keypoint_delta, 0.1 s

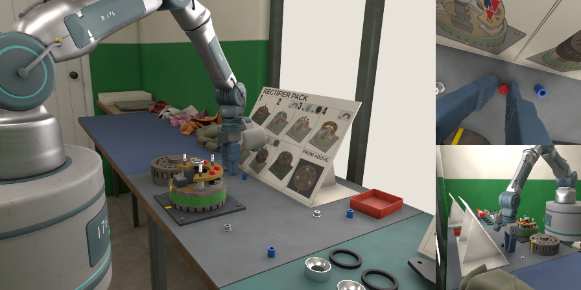R 49 387 1053, 4 100 -8, 45 -9 -89, 20. Camera 399, 0 27 96, 100 0 0

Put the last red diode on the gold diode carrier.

R500501500502499496498500504
